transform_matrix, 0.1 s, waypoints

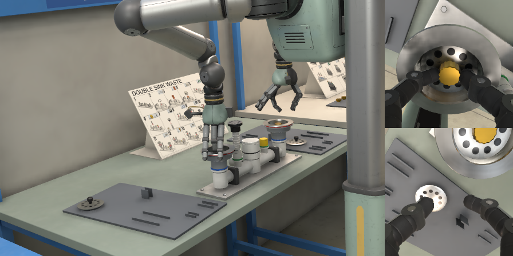R 352 -288 180, 0 0 -100, 72 69 0, 32, tips 0 -26 145, 23 100 131, 0 24 147, -23 102 130. L 336 142 144, 0 1 -100, 47 -88 0, 19, tips 0 20 144, 23 -88 140, 0 -17 146, -23 -87 140. Base. Camera -706 1397 641, 65 -72 -25, -75 -65 -9
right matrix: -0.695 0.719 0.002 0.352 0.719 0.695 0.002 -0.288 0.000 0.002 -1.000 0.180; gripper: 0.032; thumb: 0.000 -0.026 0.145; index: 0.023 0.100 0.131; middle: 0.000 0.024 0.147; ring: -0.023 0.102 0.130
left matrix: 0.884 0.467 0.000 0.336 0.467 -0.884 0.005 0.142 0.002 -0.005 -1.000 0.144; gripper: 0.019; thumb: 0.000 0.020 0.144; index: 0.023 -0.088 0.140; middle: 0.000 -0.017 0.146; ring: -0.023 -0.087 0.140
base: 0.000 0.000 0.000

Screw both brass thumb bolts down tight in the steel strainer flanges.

right matrix: -0.686 0.728 0.002 0.366 0.728 0.686 -0.003 -0.352 -0.004 -0.001 -1.000 0.128; gripper: 0.033; index: 0.023 0.102 0.129; middle: 0.000 0.024 0.146
left matrix: 0.897 -0.443 -0.004 0.335 -0.443 -0.897 0.000 0.141 -0.004 0.002 -1.000 0.145; gripper: 0.005; thumb: 0.000 0.004 0.139; index: 0.023 -0.084 0.143; middle: 0.000 0.005 0.136; ring: -0.023 -0.078 0.145
